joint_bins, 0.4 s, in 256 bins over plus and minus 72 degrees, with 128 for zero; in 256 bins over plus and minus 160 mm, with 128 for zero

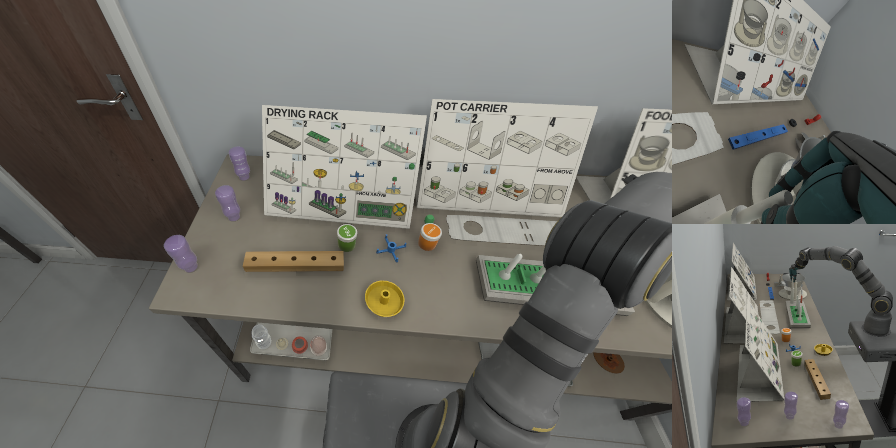R joints 24 38 -33 74 10 38 17, 447 -437 182, 1 0 -100, 38 -93 0, 1, tips 9 28 105, 13 47 105, 6 37 59. Torso joints 531. Base. Head 5 50. Camera 16 164 679, 64 6 -77, 9 -100 0

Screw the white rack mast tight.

128 128 128 128 128 128 128 23 123 120 130 131 136 130 128 128 128 128 128 128 128 128 128
